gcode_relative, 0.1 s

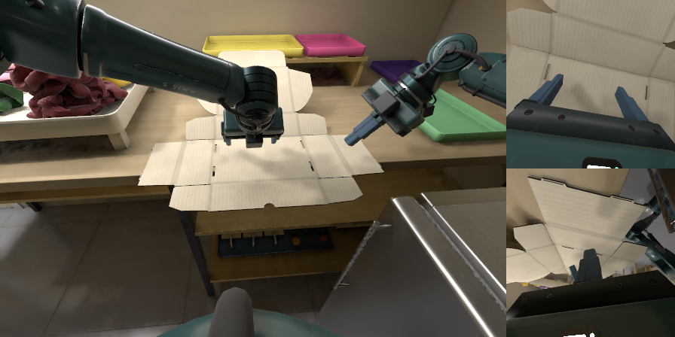R 511 -256 58, 7 57 -82, -90 -32 -29, 0. L 555 -33 40, 60 0 -80, 1 -100 0, 97. Base. Head -4 42. Camera 113 -6 344, 74 -5 -67, -7 -100 0

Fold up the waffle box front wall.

T1 G91 G1 X-7.0 Y2.7 Z1.6 A-2.2 B-2.3 C2.1 S0.4
T2 G91 G1 X1.7 Y1.7 Z-0.1 A-0.2 B1.1 C0.0 S97.0
